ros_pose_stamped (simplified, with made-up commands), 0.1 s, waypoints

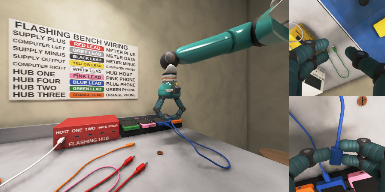R 363 -403 93, 1 0 -100, 61 79 0, 10, tips 0 -16 129, 12 11 130, -12 12 131. L 336 436 235, 19 9 -98, -45 90 0, 24, tips 0 21 146, 12 -20 147, -12 -20 147. Base. Head -45 0. Camera 163 -64 188, 71 -71 0, -71 -71 0
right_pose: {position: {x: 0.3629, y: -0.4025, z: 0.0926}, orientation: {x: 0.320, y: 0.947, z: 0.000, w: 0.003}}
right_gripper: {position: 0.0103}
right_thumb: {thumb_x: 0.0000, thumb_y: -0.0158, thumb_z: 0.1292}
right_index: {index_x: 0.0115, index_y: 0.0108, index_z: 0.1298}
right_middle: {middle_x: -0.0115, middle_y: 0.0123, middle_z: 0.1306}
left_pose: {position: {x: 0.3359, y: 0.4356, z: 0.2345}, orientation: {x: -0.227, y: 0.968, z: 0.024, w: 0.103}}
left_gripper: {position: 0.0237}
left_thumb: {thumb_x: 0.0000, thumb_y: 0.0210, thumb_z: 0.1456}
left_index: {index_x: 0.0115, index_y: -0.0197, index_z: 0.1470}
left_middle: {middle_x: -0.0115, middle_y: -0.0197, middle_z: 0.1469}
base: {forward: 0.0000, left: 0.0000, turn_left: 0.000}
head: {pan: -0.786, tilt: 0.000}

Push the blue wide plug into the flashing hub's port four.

right_pose: {position: {x: 0.3369, y: -0.3573, z: 0.1410}, orientation: {x: 0.200, y: 0.980, z: 0.001, w: 0.002}}
right_gripper: {position: 0.0000}
right_thumb: {thumb_x: 0.0000, thumb_y: -0.0090, thumb_z: 0.1254}
right_index: {index_x: 0.0115, index_y: 0.0067, index_z: 0.1276}
right_middle: {middle_x: -0.0115, middle_y: 0.0059, middle_z: 0.1278}
left_pose: {position: {x: 0.3357, y: 0.4356, z: 0.2346}, orientation: {x: -0.227, y: 0.968, z: 0.023, w: 0.103}}
left_gripper: {position: 0.0236}
left_thumb: {thumb_x: 0.0000, thumb_y: 0.0213, thumb_z: 0.1457}
left_index: {index_x: 0.0115, index_y: -0.0192, index_z: 0.1465}
left_middle: {middle_x: -0.0115, middle_y: -0.0196, middle_z: 0.1470}
base: {forward: 0.0005, left: -0.0002, turn_left: 0.000}
head: {pan: -0.780, tilt: 0.000}
